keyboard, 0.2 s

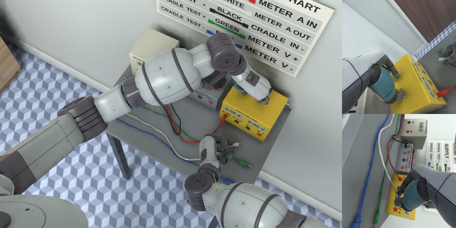R 202 1228 444, 77 53 36, -39 -5 92, 0, tips 21 46 153, 24 72 156, 9 56 79. L 268 1145 589, 14 96 23, -87 1 49, 19, tips 21 -32 152, 22 -88 154, 9 -54 91. Base. Camera 1290, 0 91 42, 100 0 0

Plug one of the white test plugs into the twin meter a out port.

R> f1 w9 q6 L> z5
